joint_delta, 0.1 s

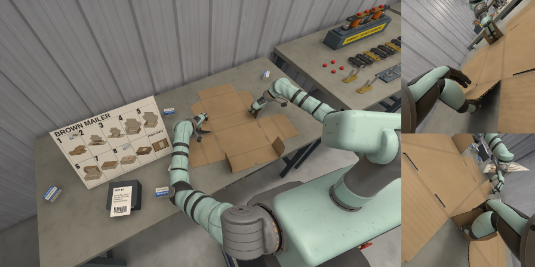R joints 59 34 -35 58 110 -85 -53, 607 -157 26, 17 1 -99, -3 100 0, 0, tips 13 34 102, 18 44 104, 3 44 104. L joints 45 31 -24 70 92 -54 -29, 632 133 33, 23 -29 -93, -57 73 -37, 44, tips 12 -11 104, 18 -68 105, 3 -68 105. Torso joints 232. Base. Camera 26 354 896, 53 -18 -83, -35 -94 -2

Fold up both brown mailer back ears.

R499500500499499501499500t501520490i499484492m502491495 L509505489529472500555499t501500501i500500500m500500501 B500500500
